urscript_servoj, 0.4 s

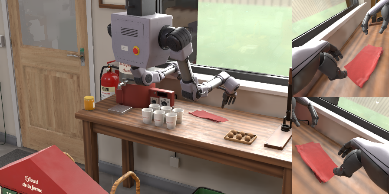R joints 20 -4 77 28 -63 -25, 591 -131 915, 0 29 -96, 90 41 12, 45, tips 15 17 124, 23 77 125, 5 77 126, -14 78 122, -35 78 109. L joints 21 -8 78 25 -64 -27, 593 103 928, 1 -28 -96, -88 45 -14, 44, tips 15 -17 124, 23 -76 125, 5 -76 125, -13 -77 122, -34 -77 109. Torso joints 597. Base. Camera -1612 -1636 1850, 67 67 -32, 70 -71 -1
servoj([0.3537, -0.0736, 1.3465, 0.4871, -1.0959, -0.4397]) # right
rq_move(134) # right
set_thumb([0.015, 0.017, 0.124]) # right
set_index([0.023, 0.077, 0.125]) # right
set_middle([0.005, 0.077, 0.126]) # right
set_ring([-0.014, 0.078, 0.122]) # right
set_little([-0.035, 0.078, 0.109]) # right
servoj([0.3620, -0.1359, 1.3647, 0.4314, -1.1155, -0.4701]) # left
rq_move(139) # left
set_thumb([0.015, -0.017, 0.124]) # left
set_index([0.023, -0.076, 0.125]) # left
set_middle([0.005, -0.076, 0.125]) # left
set_ring([-0.013, -0.077, 0.122]) # left
set_little([-0.034, -0.077, 0.109]) # left
set_torso([0.597])
set_base([0.000, 0.000, 0.0000])

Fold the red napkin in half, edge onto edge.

servoj([0.2572, -0.1451, 1.2841, 0.3102, -0.8461, -0.1875]) # right
rq_move(117) # right
set_thumb([0.015, 0.014, 0.124]) # right
set_index([0.023, 0.080, 0.125]) # right
set_middle([0.005, 0.080, 0.126]) # right
set_ring([-0.014, 0.080, 0.122]) # right
set_little([-0.035, 0.080, 0.109]) # right
servoj([0.3628, -0.1361, 1.3638, 0.4312, -1.1153, -0.4700]) # left
set_ring([-0.014, -0.077, 0.122]) # left
